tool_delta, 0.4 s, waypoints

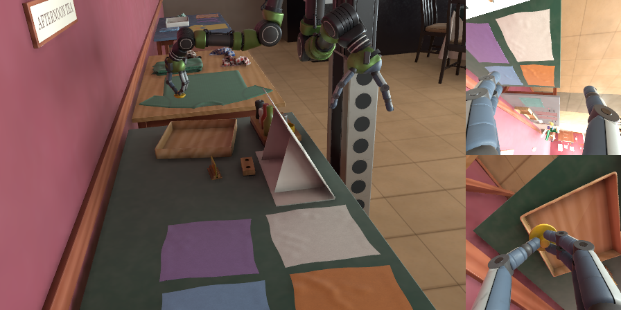R -276 542 1854, 2 100 0, 92 -2 -40, 4, tips 0 -12 144, 12 9 146, -12 9 147. L 318 400 1121, -14 89 -44, 99 9 -12, 126, tips 0 75 145, 12 -74 147, -12 -74 147. Base. Camera 743, -3 42 90, 100 7 0

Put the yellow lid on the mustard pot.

R547673498502499485496t500510496i500492497m500490496 L500500500500500500500 B500500500
